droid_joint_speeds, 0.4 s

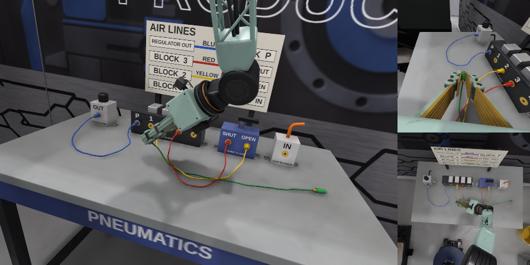R joints 26 57 97 -117 -57 32, 845 -109 954, 24 72 -65, 95 -31 0, 13. Torso joints 228. Camera 270 -383 1241, 90 20 -38, 26 -96 11

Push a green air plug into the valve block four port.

[0.02, -0.07, 0.25, 0.68, 0.31, -0.10, 1.00, 0.000]
